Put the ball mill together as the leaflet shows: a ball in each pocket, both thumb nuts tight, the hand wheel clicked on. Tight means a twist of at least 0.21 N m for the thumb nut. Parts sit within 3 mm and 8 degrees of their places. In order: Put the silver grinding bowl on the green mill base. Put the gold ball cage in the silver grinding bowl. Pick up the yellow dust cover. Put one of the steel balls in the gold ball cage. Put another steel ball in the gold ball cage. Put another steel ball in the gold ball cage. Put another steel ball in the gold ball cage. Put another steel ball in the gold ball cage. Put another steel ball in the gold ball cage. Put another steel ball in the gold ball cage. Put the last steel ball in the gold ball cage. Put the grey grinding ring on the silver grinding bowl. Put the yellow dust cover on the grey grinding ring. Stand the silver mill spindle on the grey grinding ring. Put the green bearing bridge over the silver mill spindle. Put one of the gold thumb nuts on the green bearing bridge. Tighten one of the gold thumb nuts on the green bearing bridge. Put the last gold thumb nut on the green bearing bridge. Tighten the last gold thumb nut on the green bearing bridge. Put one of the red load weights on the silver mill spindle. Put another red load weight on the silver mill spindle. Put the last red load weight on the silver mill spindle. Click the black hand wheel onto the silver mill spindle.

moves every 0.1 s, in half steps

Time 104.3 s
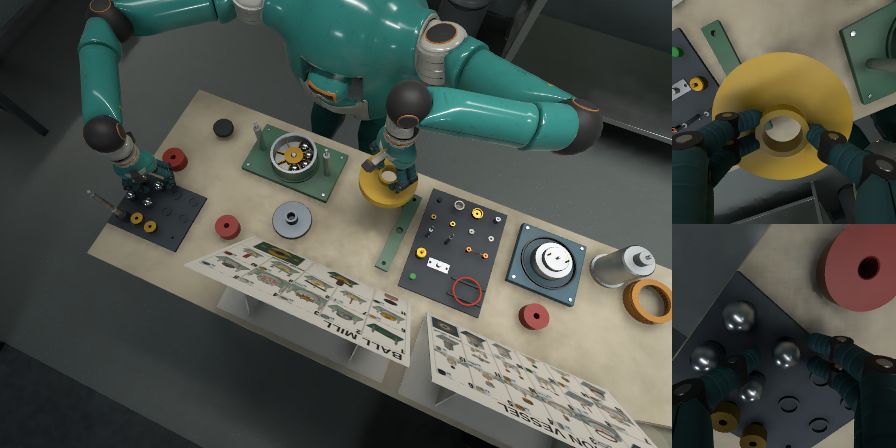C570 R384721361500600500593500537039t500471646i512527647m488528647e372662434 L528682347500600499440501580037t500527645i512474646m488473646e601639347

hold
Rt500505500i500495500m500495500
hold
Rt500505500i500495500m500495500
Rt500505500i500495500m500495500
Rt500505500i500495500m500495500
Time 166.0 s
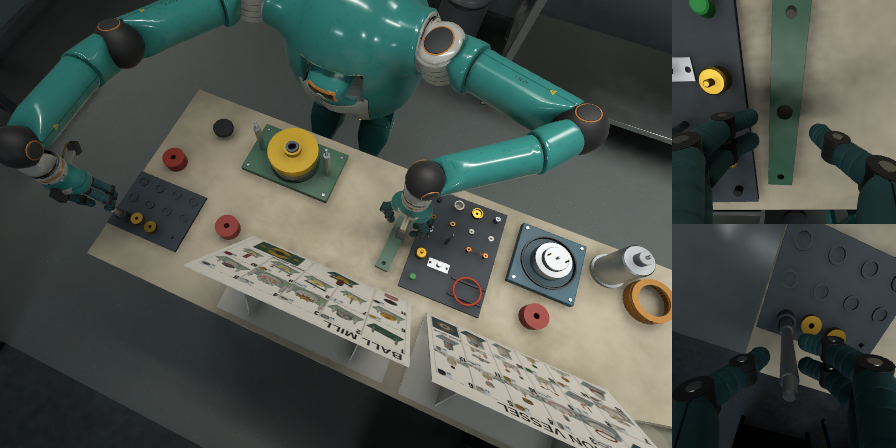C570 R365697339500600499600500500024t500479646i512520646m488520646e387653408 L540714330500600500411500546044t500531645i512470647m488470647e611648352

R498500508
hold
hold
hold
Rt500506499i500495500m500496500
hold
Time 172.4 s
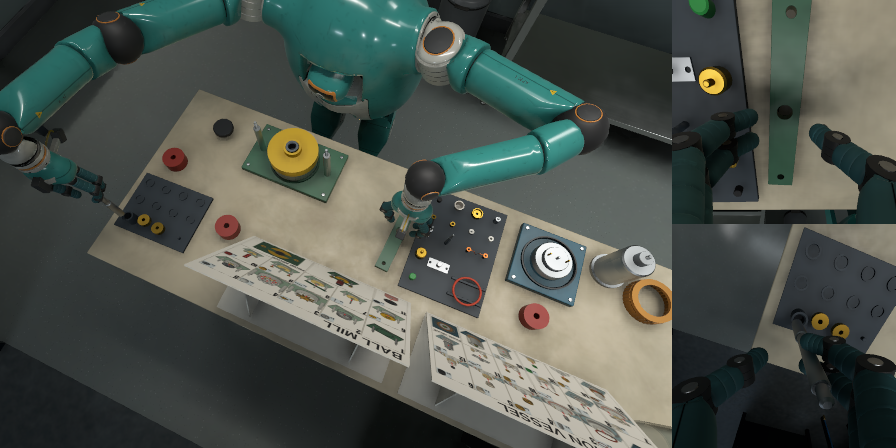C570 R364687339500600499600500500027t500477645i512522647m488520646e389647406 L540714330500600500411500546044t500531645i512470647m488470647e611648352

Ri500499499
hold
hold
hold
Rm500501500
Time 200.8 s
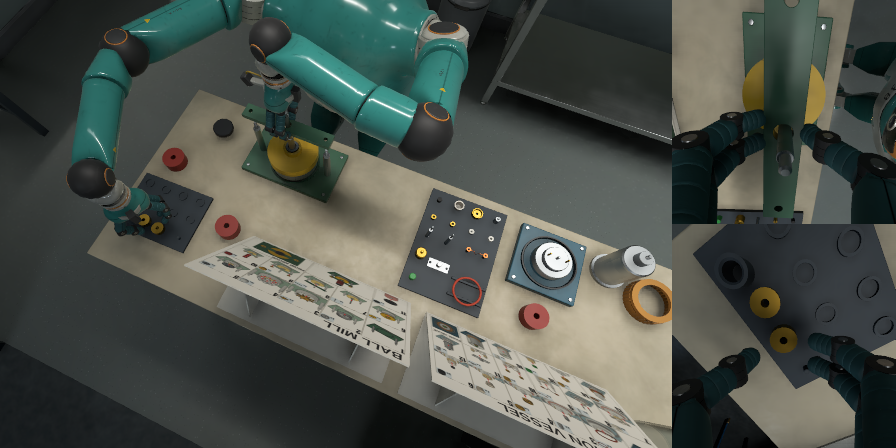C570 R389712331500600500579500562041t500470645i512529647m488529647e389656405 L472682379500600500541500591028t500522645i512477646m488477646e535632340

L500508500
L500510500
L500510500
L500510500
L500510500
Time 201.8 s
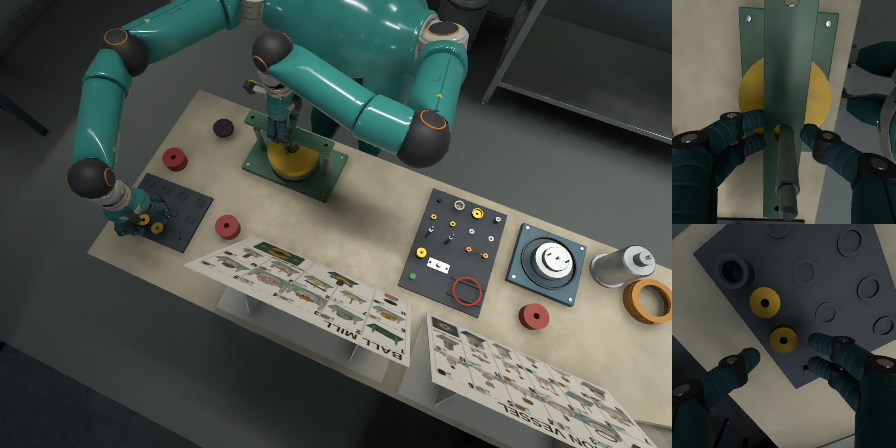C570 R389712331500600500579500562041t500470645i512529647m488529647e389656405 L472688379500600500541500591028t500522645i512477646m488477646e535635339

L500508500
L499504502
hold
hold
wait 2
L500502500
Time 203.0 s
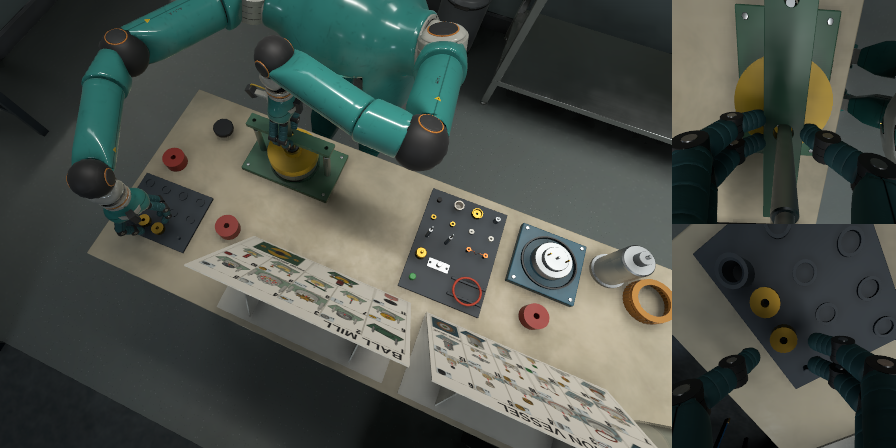C570 R389712331500600500579500562041t500470645i512529647m488529647e389656405 L472691379500600500541500591028t500522645i512477646m488477646e534637338

L500506500
L502506501
L502506501
L500504500
L499504502
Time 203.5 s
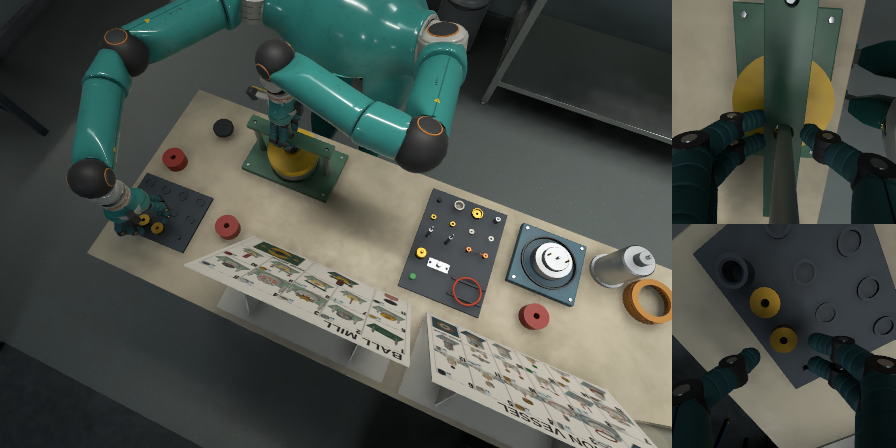C570 R389712331500600500579500562041t500470645i512529647m488529647e389656405 L472693379500600500541500591028t500522645i512477646m488477646e534638338

L499504502
L500506500
L500506500
L500504500
L500498500
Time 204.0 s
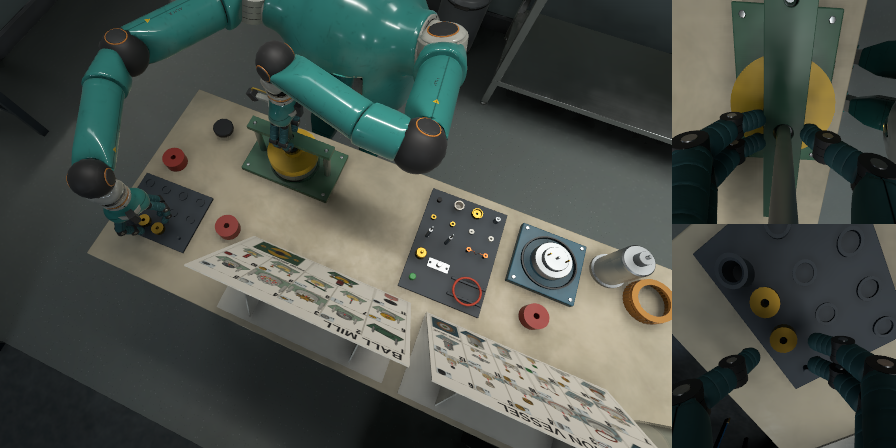C570 R389712331500600500579500562041t500470645i512529647m488529647e389656405 L472694380500600500541500591028t500522645i512477646m488477646e534638338

hold
hold
hold
hold
hold
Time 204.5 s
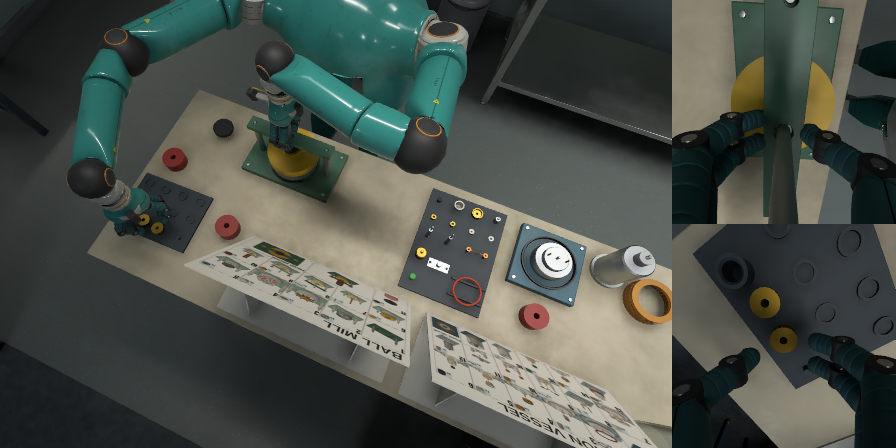C570 R389712331500600500579500562041t500470645i512529647m488529647e389656405 L472694380500600500541500591028t500522645i512477646m488477646e534638338

L500502500t500481493i500517494m500517494
Lt500492498i500507498m500507498
L500500500t500501500i500499500m500499500
Lt500502500i500498500m500498500
Lt500502500i500497500m500497500
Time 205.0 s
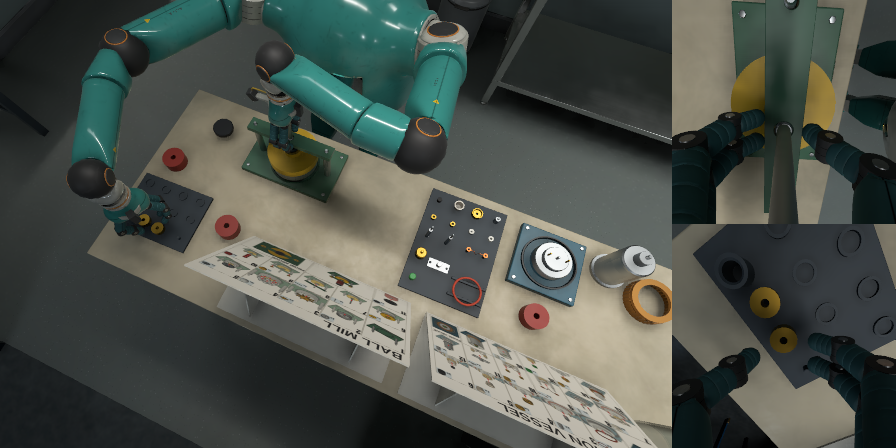C570 R389712331500600500579500562041t500470645i512529647m488529647e389656405 L472694380500600500541500591032t500524645i512476646m488476646e534638338

Lt500503500i500496500m500496500
Lt500507500i500493500m500493500
Lt500507500
hold
Lt500503500
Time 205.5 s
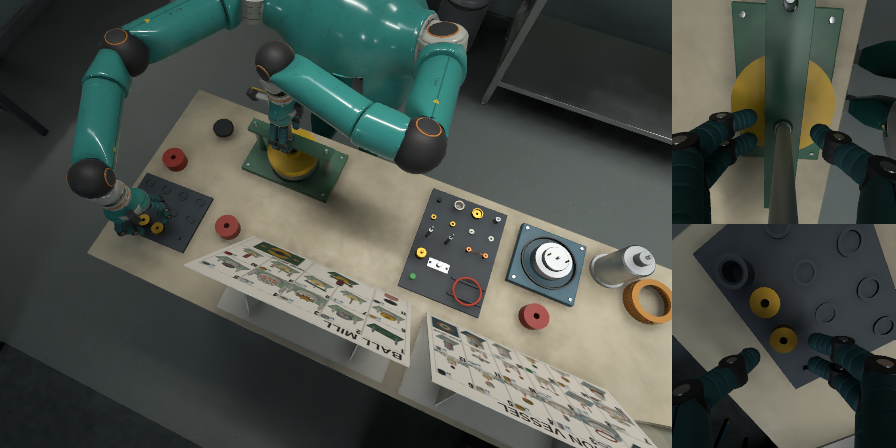C570 R389712331500600500579500562041t500470645i512529647m488529647e389656405 L472694380500600500541500591046t500532645i512469646m488469646e534638338

hold
L500498500
L502496501
L502492501
L500488500
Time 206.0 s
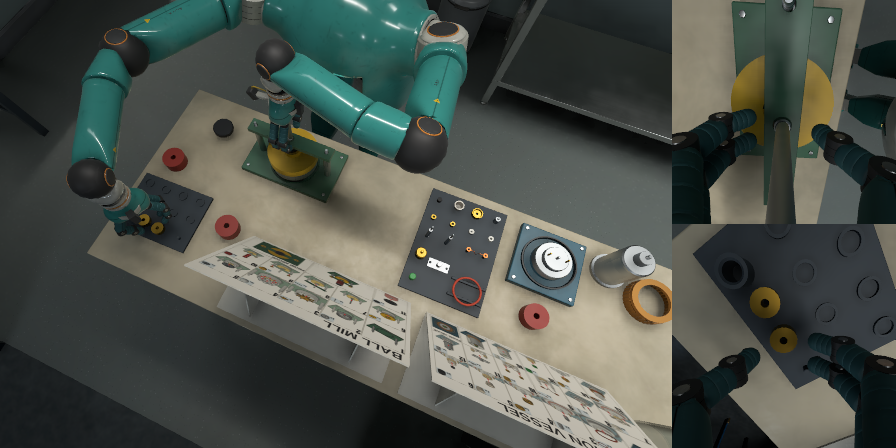C570 R389712331500600500579500562041t500470645i512529647m488529647e389656405 L472693380500600500541500591048t500533645i512468646m488468646e534638338

L500486500
L500488500
L500492500
hold
hold
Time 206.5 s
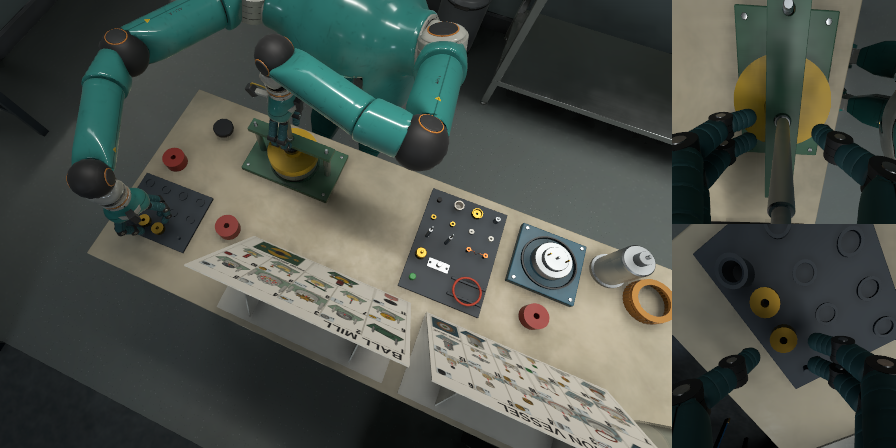C570 R389712331500600500579500562041t500470645i512529647m488529647e389656405 L472690380500600500541500591048t500533645i512468646m488468646e534637338

L501492498
L503482499
L506470496
L514462493
L531462486
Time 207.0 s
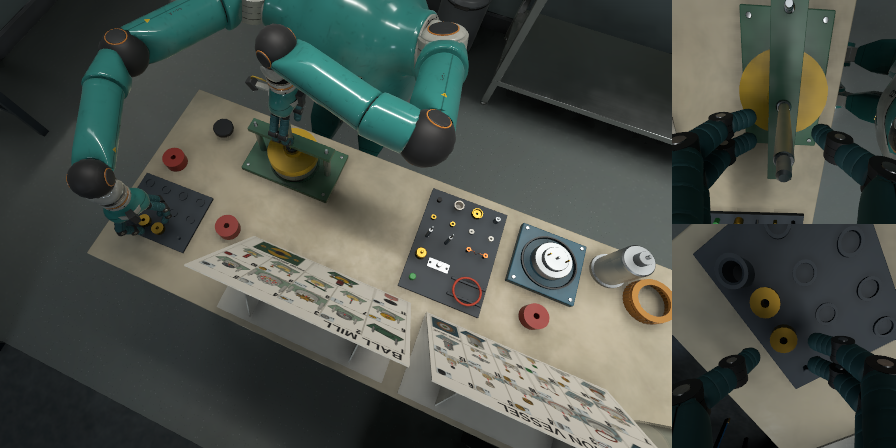C570 R389712331500600500579500562041t500470645i512529647m488529647e389656405 L474683378499600500541501591048t500533645i512468646m488468646e536634339

L550464477502498501500t500501500i500499500m500499500
L566470467502496501500
L577476458501492498500t500504500i500496500m500496500e589492493
L580482451501486498500
L583486446498480499500t500504500i500496500m500496500
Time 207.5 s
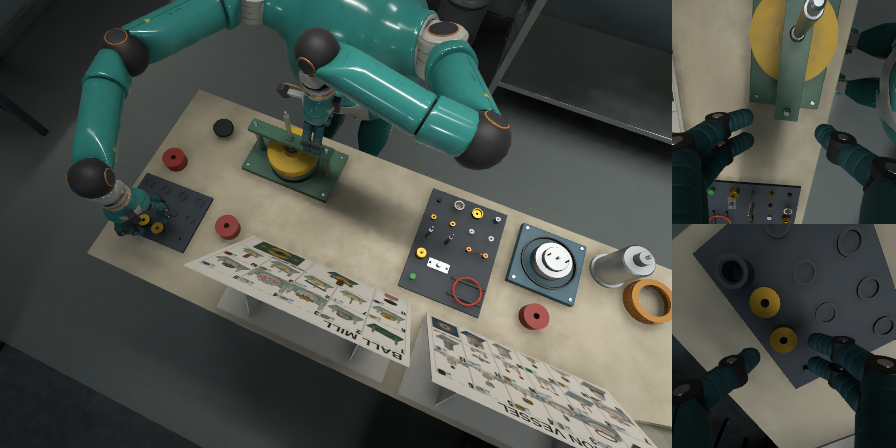C570 R389712331500600500579500562041t500470645i512529647m488529647e388656405 L493677368499600501533500594054t500536645i512465646m488465646e558632336

L584492442498476499500t500504500i500495500m500496500
L582492441501474498500t500504500m500496500
L582492443501474498500t500505500i500495500m500495500e599506524
L580492442501474498500e597504529
L578492441498474499500t500505500i500495500m500495500
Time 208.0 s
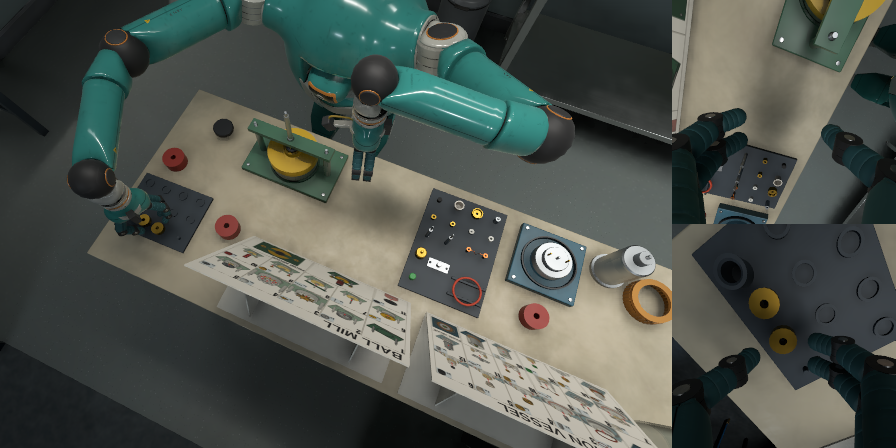C570 R389712332500600500579500562041t500470645i512529647m488529647e388657405 L513675354499600501512499599065t500542645i512460646m488460646e585635341

L577492439498476499500
L580502438501480498500t500503500i500496500m500496500
L580504438500482500500
L580508442498482499500
L581512445499484497500
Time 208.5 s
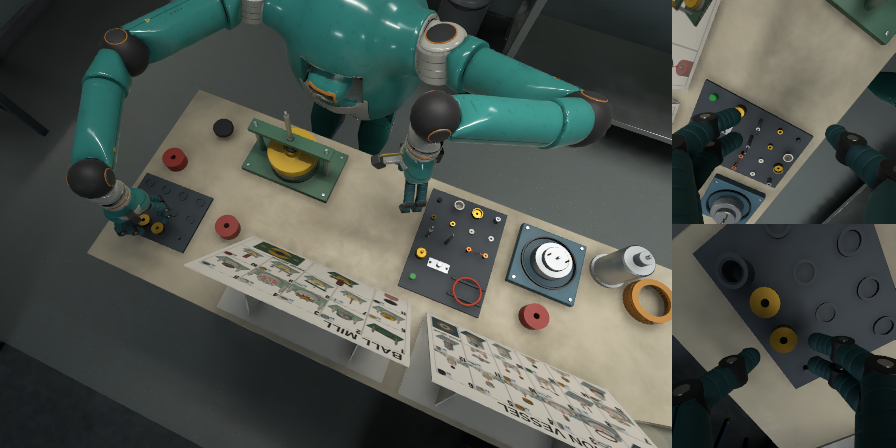C570 R389712331500600500579500562041t500470645i512529647m488529647e389656405 L537675336499600500491500600073t500545645i512455646m488455646e605639351

L581516445501486498500
L582518443500486500500
L582518443498486499500
L582516443498486499500
L582516441498486499500
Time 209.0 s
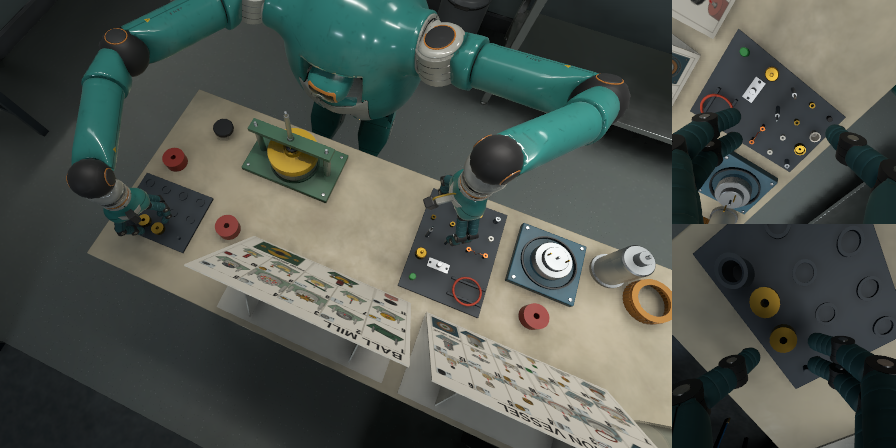C570 R389712331500600500579500562041t500470645i512529647m488529647e389656405 L559680320499600500478499597073t500545645i512455646m488455646e617641362

L582516441498486499500
L580514442500486500500
L582512443500486500500
L581512445499486497500
L583512446499484497500
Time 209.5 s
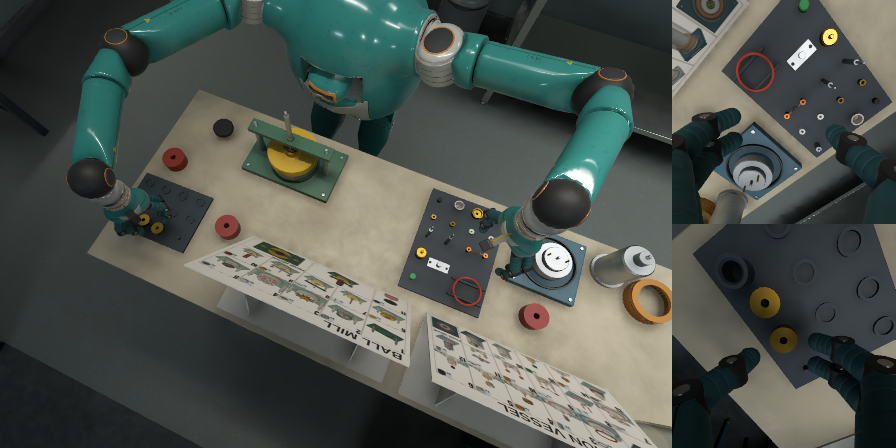C570 R389712331500600500579500562041t500470645i512529647m488529647e389656405 L579683306499600501466499594073t500545645i512455646m488455646e620641366

L581514445498486499500
L580518442498486499500
L580518442498486499500
L578518441498486499500e481506474
R500504500 L573522443499488497500
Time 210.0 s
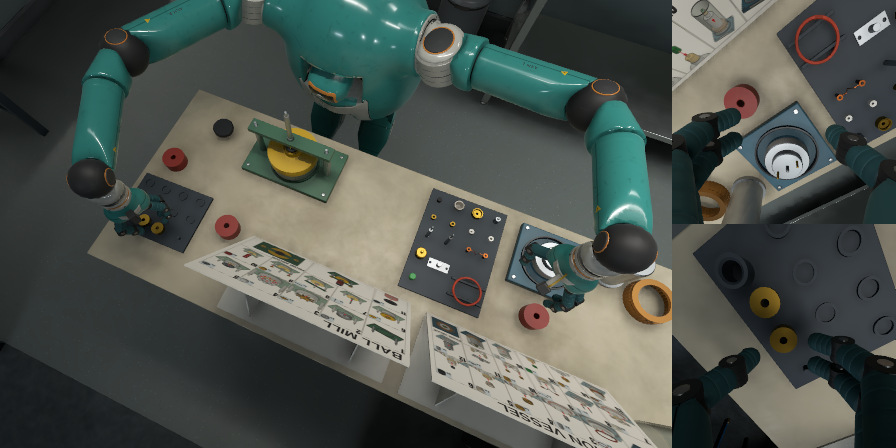C570 R389712331500600500579500562041t500470645i512529647m488529647e389656405 L601688290499600500454499589073t500545645i512455646m488455646e618644361

R500510500 L562526447499490497500
R501514498 L550540455
R501518498 L536552460498498499500
R500520500 L525556470
R497520501 L517554482
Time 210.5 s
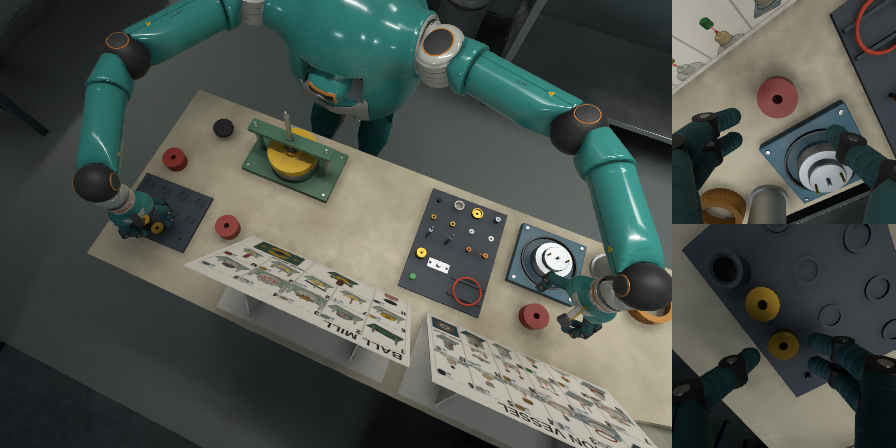C570 R389716331500600500579500562041t500470645i512529647m488529647e388658405 L614699279499600500450499586073t500545645i512455646m488455646e611649353

R497518501 L510548489
R500518500 L504542495
R500516500 L501536498
R500514500 L500530500
R500510500 L500522500
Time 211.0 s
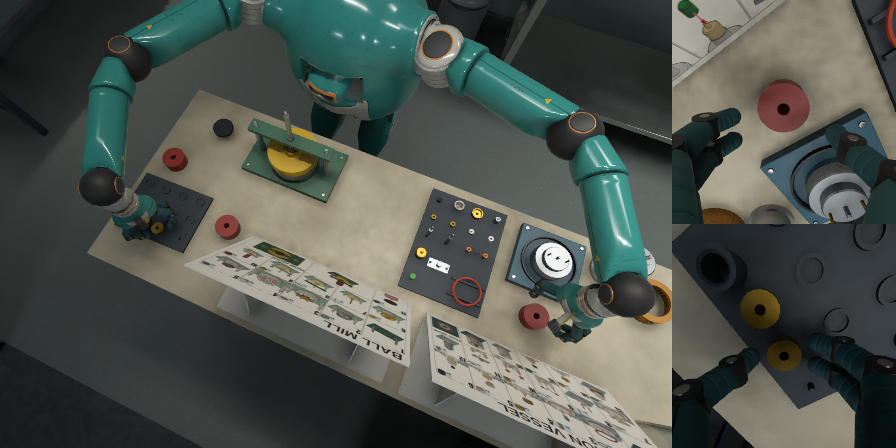C570 R389720331500600500579500562041t500470645i512529647m488529647e388660405 L615710277500600500450500586073t500545645i512455646m488455646e611652352

R500508500 L500514500
L500506500
hold
hold
Rt500504500i500495500m500496500
Rt500505500m500495500
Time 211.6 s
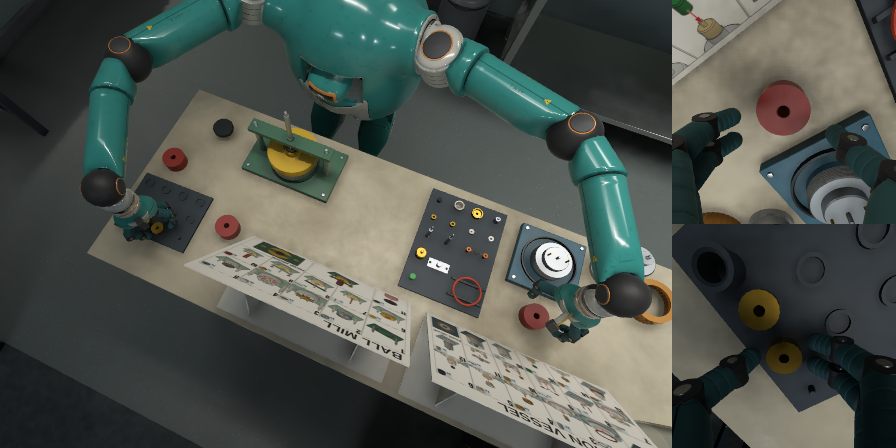C570 R389721331500600500579500562038t500472645i512527647m488527647e388661405 L615712277500600500450500586073t500545645i512455646m488455646e611653352

Ri500494500m500495500
Rt500505500i500494500m500495500
Rt500504500i500494500m500495500
Rt500504500i500494500m500495500
Rt500499500i500494500m500495500
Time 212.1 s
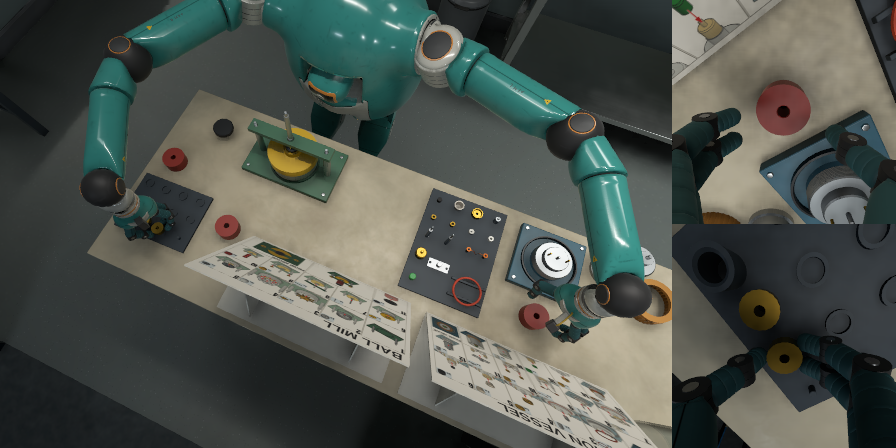C570 R389721331500600500579500562024t500478646i512519647m488520647e388661405 L615712277500600500450500586073t500545645i512455646m488455646e611653352

Rt500499500i500494500m500495500
Ri500499499m500495500
Rm500495500
Ri500497499m500499499
Rt500506498i500493498m500496498
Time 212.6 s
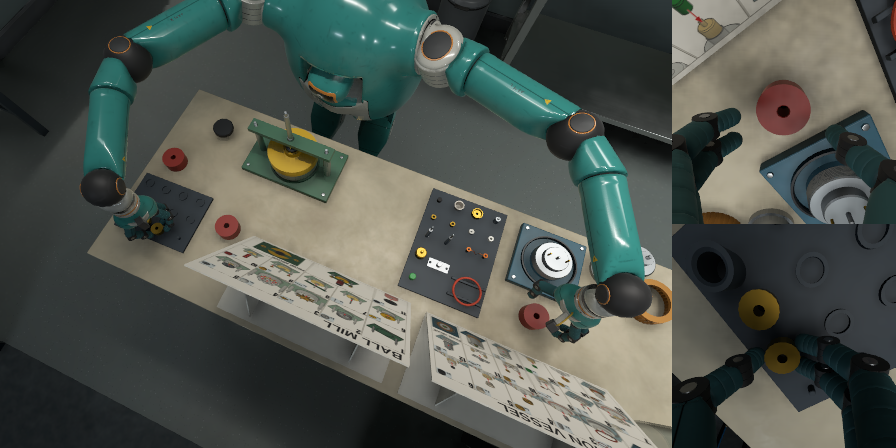C570 R389721331500600500579500562024t500476646i512517647m488516647e388661405 L615712277500600500450500586073t500545645i512455646m488455646e611653352

Rt500511497i500490498m500493497
Rt500512496i500490497m500491497
hold
hold
R500492500
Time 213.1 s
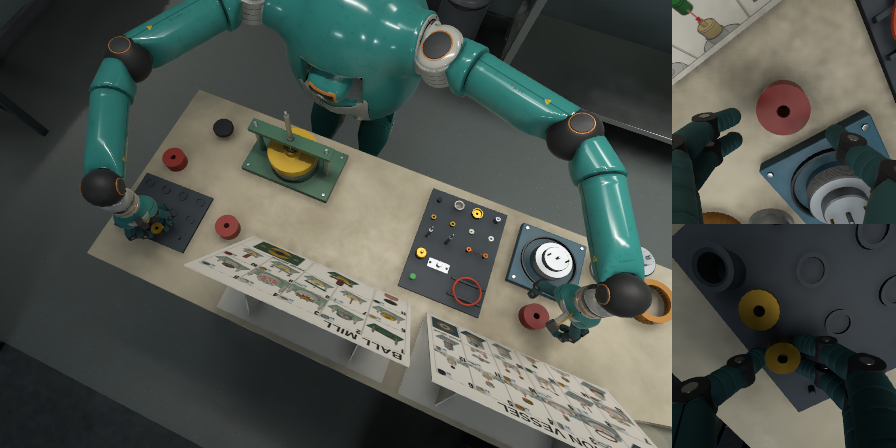C570 R389721331500600500579500562021t500477645i512515647m488516646e388661405 L615712277500600500450500586073t500545645i512455646m488455646e611653352

R500484500
R500474500
R500466500
R504456500t500512496i500489496m500491497
R513448501
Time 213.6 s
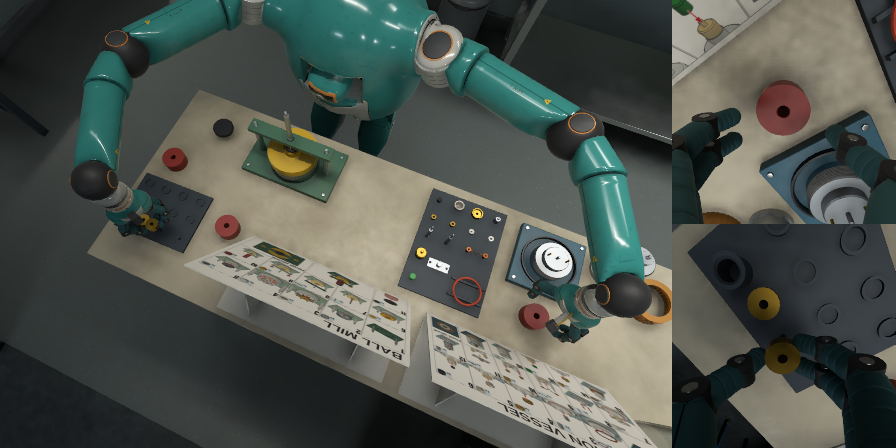C570 R389712331500600500579500562021t500477645i512515647m488515646e388657405 L615712277500600500450500586073t500545645i512455646m488455646e611653352

R526440501500498500500
R538438504500496500500
R548436505500494500500
R557434506500494500500
R566436509500494500500
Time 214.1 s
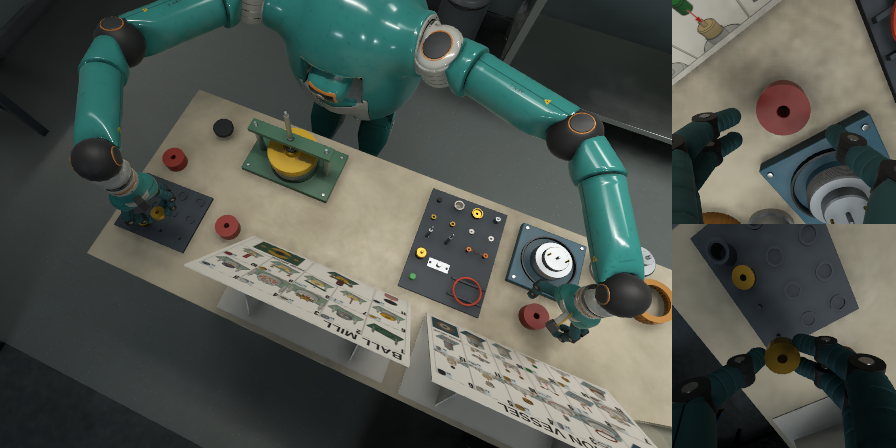C570 R401695333500600499576501565021t500477645i512515647m488515646e390649405 L615712277500600500450500586073t500545645i512455646m488455646e611653352

R572442511503494499500
R579452510503494499500
R588462510500494500500
R592474512500494500500
R592480512501494498500
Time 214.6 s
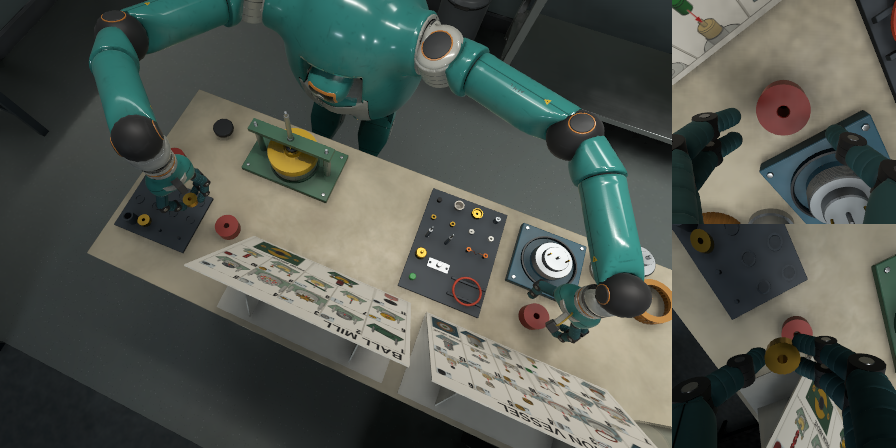C570 R422685335499600500572500569021t500477645i512515647m488515646e395643402 L615712277500600500450500586073t500545645i512455646m488455646e611653352

R591482514501494498500
R591480514500494500500
R593480513500496500500
R596482512500496500500e540478475
R595480513501494498500
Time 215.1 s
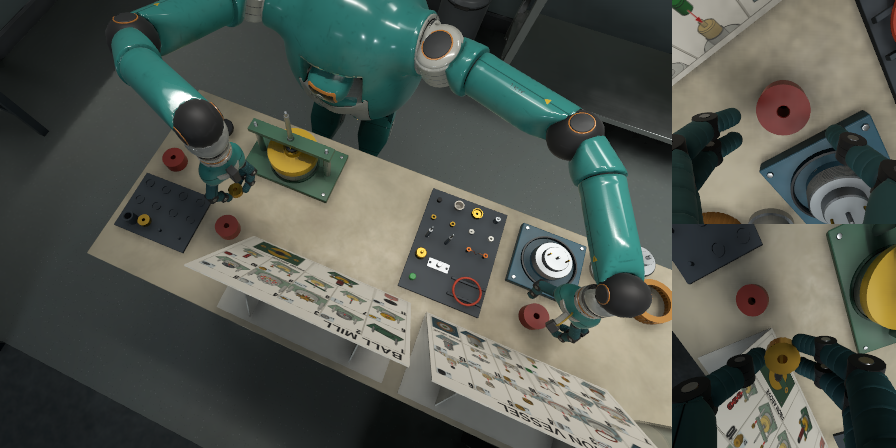C570 R447680338499600500569501572021t500477645i512515647m488515646e403639396 L615712277500600500450500586073t500545645i512455646m488455646e611653352

R591480514501494498500
R592482512500494500500
R591480514500494500500
R588482519501496498500 L500500500
R582486527501496498500
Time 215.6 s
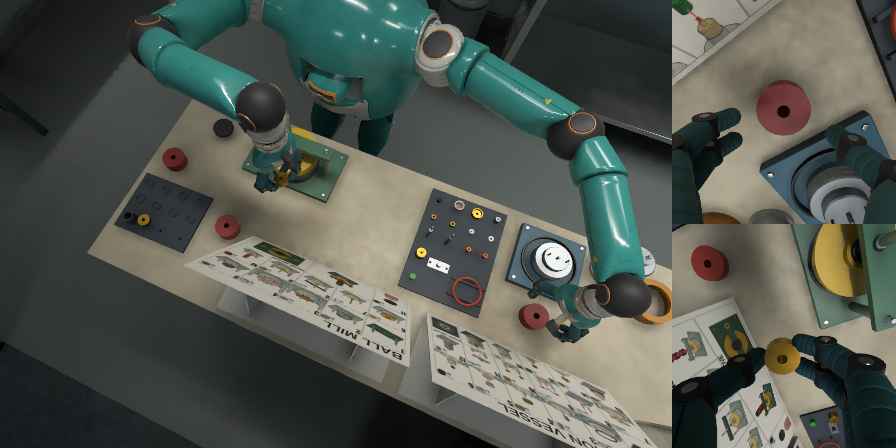C570 R473675343500600500565500576021t500477645i512515647m488515646e417634389 L615712277500600500450500586073t500545645i512455646m488455646e611652352

R572490540500494500500
R558494551500492500500
R546498559
R538498560501494498500
R533496557500494500500
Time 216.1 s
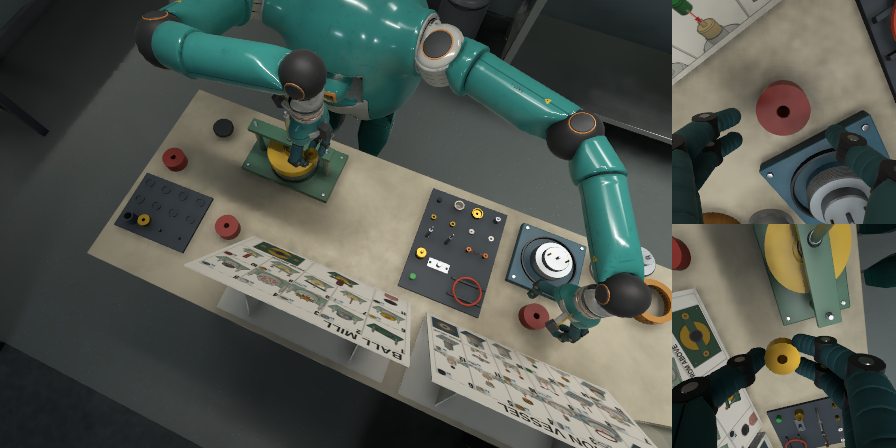C570 R487673357500600500560500580021t500477645i512515647m488515646e422632388 L615712277500600500450500586073t500545645i512455646m488455646e611652352

R530496554500494500500
R525500547
R521504541501496498500
R520508533
R516510527
